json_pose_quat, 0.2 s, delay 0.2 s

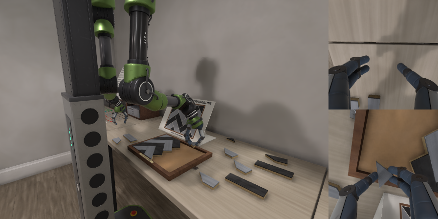R 375 -216 867, -1 2 -100, -41 91 2, 20, tips 0 -18 146, 12 19 146, -12 19 146. L 227 445 860, -3 0 -100, 100 -6 -3, 59, tips 0 39 146, 12 -38 146, -12 -38 146. Base. Camera -252 -744 1235, 61 77 -21, 78 -62 -1
{"right": {"position": [0.375, -0.216, 0.867], "rotation": [0.001, 0.208, -0.978, -0.011], "gripper": 0.020, "thumb": [0.000, -0.018, 0.146], "index": [0.012, 0.019, 0.146], "middle": [-0.012, 0.019, 0.146]}, "left": {"position": [0.227, 0.445, 0.860], "rotation": [0.010, -0.728, -0.685, 0.012], "gripper": 0.059, "thumb": [0.000, 0.039, 0.146], "index": [0.012, -0.038, 0.146], "middle": [-0.012, -0.038, 0.146]}, "base": [0.000, 0.000, 0.000]}

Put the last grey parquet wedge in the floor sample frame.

{"right": {"position": [0.382, -0.191, 0.866], "rotation": [0.001, 0.357, -0.934, -0.014], "gripper": 0.005, "thumb": [0.000, -0.012, 0.144], "index": [0.012, 0.013, 0.144], "middle": [-0.012, 0.013, 0.145]}, "left": {"gripper": 0.060}}
